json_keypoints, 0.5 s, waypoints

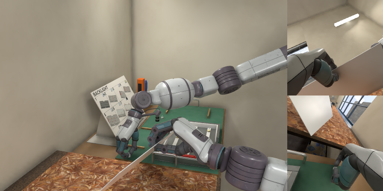R 832 231 23, 0 0 -100, 39 92 0, 0, tips 24 43 133, 27 71 135, 9 54 88. L 623 520 251, 84 -22 -50, -48 12 -87, 0, tips 21 -46 152, 30 -62 153, 5 -63 153. Base. Camera 444 1195 599, 30 -91 -28, -95 -31 -1
{"right": {"points": [832.2, 231.4, 142.5, 828.0, 222.1, 22.5, 835.7, 240.6, 22.5], "thumb": [24.0, 43.0, 133.2], "index": [27.0, 70.8, 135.4], "middle": [8.8, 54.3, 87.7]}, "left": {"points": [522.0, 546.4, 311.0, 617.7, 521.4, 242.4, 627.4, 518.9, 259.7], "thumb": [21.4, -45.7, 151.6], "index": [29.7, -62.0, 153.0], "middle": [5.1, -63.1, 152.5]}, "base": [0.0, 0.0, 0.000]}

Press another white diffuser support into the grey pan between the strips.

{"right": {"points": [786.6, 201.8, 192.3, 782.5, 192.5, 72.3, 790.2, 210.9, 72.3], "thumb": [24.7, 48.5, 131.2], "index": [27.8, 65.3, 132.9], "middle": [8.8, 54.3, 80.8]}, "left": {"points": [521.7, 546.3, 311.5, 617.6, 521.3, 243.2, 627.3, 518.8, 260.5], "thumb": [24.6, -69.8, 142.5], "index": [28.9, -40.6, 142.1], "middle": [6.4, -54.4, 147.3]}, "base": [0.0, 0.1, 0.000]}
